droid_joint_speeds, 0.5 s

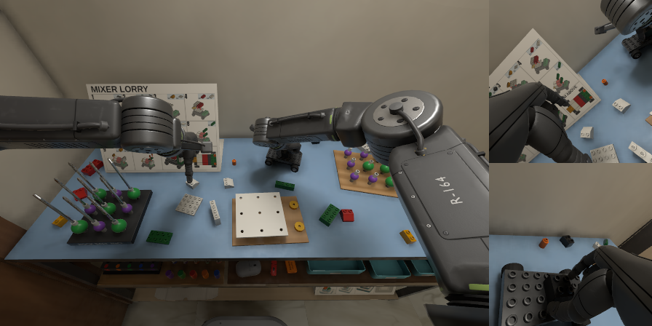R joints 100 11 -128 73 67 -81 129, 643 -155 52, 16 -11 -98, 50 -85 18, 25, tips 19 14 105, 13 68 105, 5 36 63, -8 34 55, -18 33 50. L joints 115 48 -105 131 67 -77 87, 458 127 186, 0 0 -100, -100 0 0, 61, tips 13 11 103, 13 -89 104, 5 -37 62, -8 -33 56, -18 -32 50. Torso joints 630. Base. Head 0 46. Camera 136 0 521, 69 0 -72, 0 -100 0

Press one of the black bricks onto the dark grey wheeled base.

[0.17, 0.06, -0.07, 0.15, 0.06, 0.15, -0.18, 0.64, -0.012, -0.009, -0.001, 0.000, 0.000, 0.000, 0.000, 0.000, 0.000, 0.000, 0.000, 0.000, 0.000, 0.000, 0.000, 0.00, 0.00, 0.00, 0.00, 0.00, 0.00, 0.00, 0.25, 0.000, 0.000, 0.000, 0.000, 0.000, 0.000, 0.000, 0.000, 0.000, 0.000, 0.000, 0.000, 0.000, 0.000, 0.000, 0.000, 0.000, 0.000, 0.000, 0.00, 0.00]
